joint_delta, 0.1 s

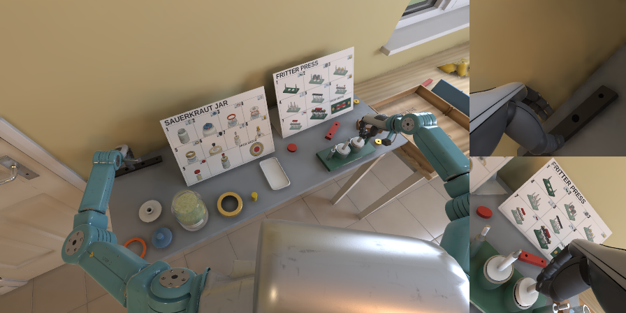R joints 84 49 -74 64 86 -50 -17, 668 -357 126, 10 -4 -99, 89 45 8, 0, tips 16 36 124, 21 47 124, 4 56 126. L joints 46 66 -35 66 57 -50 21, 552 612 48, 4 2 -100, -91 -42 -4, 40, tips 15 -19 124, 21 -74 125, 4 -74 125. Torso joints 296. Base. Camera 81 110 846, 54 6 -84, 5 -100 -4

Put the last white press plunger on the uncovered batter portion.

R489498501497500510496499t499515495i499497499m501489495 L500500500501500500501501t500500499i500499500m500500500 B500500500
